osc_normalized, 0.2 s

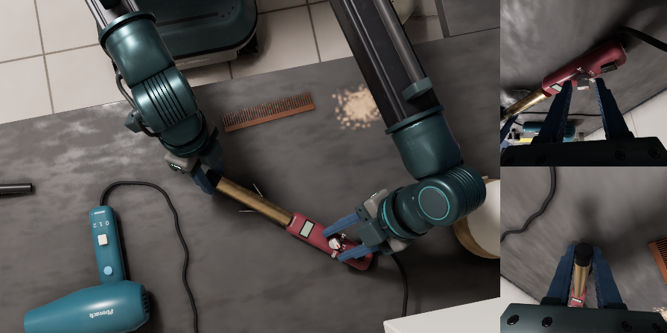R 728 45 36, 37 12 -92, -77 60 -23, 24. L 868 223 51, 19 -48 -86, 93 36 1, 34. Camera 809 87 914, -10 3 -99, 20 98 1

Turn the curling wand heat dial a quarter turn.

[0.000, 0.000, 0.000, 0.000, 0.000, 0.000, -0.17, 0.000, 0.000, 0.000, 0.000, 0.000, 0.000, 0.15]
